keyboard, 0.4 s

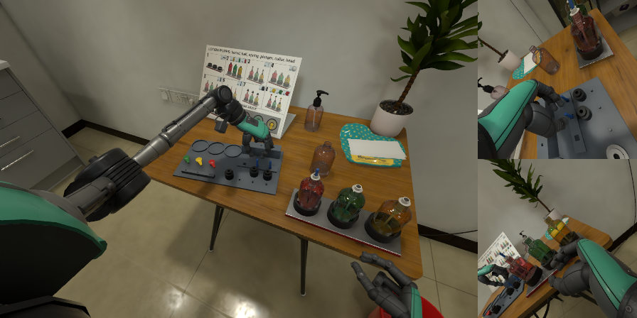R 236 486 159, -51 14 85, 86 0 51, 15, tips 15 32 124, 23 61 125, 6 62 125, -10 40 66, -22 39 60. L 33 481 503, 1 100 -1, -100 1 10, 20, tips 15 -30 124, 23 -65 125, 6 -64 125, -10 -40 65, -21 -39 59. Base. Head 27 39. Camera 1304, -4 71 71, 100 5 0

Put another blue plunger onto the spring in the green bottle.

L> w1 x2 thumb 0 -1 0 ring 0 -1 0
